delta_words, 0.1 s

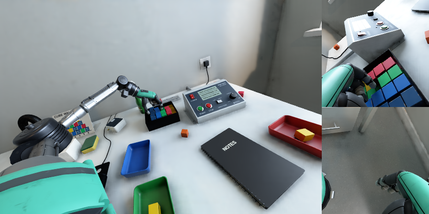R 240 602 -338, -24 94 -23, 67 33 66, 96, tips 15 -12 123, 21 106 124, 4 106 125, -13 107 122, -28 104 102. L -122 303 531, 3 100 1, -99 3 -17, 41, tips 15 -9 124, 15 -85 126, 6 -43 74, -10 -40 66, -21 -39 59. Base. Head 48 15. Camera 1118, -14 48 87, 96 28 0

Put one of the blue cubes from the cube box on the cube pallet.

R right 0t500500500 L down 11 tipaway 0 open 1t501500500i500500500m500500499r500500500l500499499 B500500500 E500501
